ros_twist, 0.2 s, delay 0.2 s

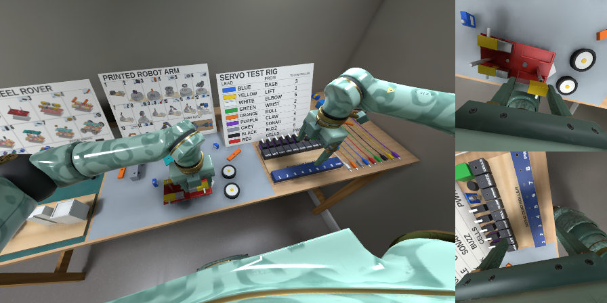R 379 -358 143, 0 0 -100, -100 0 0, 97. L 366 22 88, 0 1 -100, 2 -100 -1, 63. Base. Camera 133 -18 535, 60 -15 -78, -24 -97 0

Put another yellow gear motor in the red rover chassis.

right_twist: {linear: {x: 0.000, y: 0.000, z: 0.000}, angular: {x: 0.00, y: 0.00, z: 0.00}}
right_gripper: {position: 0.097}
left_twist: {linear: {x: -0.003, y: -0.001, z: -0.005}, angular: {x: 0.00, y: 0.00, z: 0.00}}
left_gripper: {position: 0.054}
cmd_vel: {linear: {x: 0.000, y: 0.000}, angular: {z: 0.00}}
